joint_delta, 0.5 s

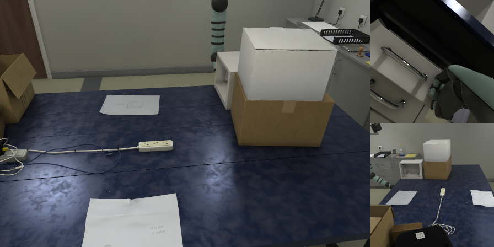R joints 28 2 62 1 24 1, 491 -252 12, 67 -38 -63, 55 -31 77, 0, tips 12 48 105, 21 45 107, 5 43 73, -11 40 66, -27 38 60. Torso joints 79. Base. Camera 1556 -1501 1019, -66 52 -55, 61 79 2

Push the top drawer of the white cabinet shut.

R501592373500548498500t503495503i501505502m500501501r500500499l500500499 B500500500
